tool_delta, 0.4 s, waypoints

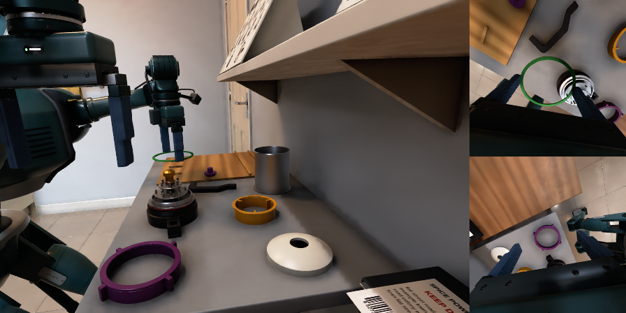R -183 65 287, -1 100 0, -100 -1 5, 110. L -170 155 684, 0 100 1, 49 1 -87, 104. Base. Camera 286, -1 25 97, 100 4 0

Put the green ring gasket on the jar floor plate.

R500500500500500500500 L463591484499501509490
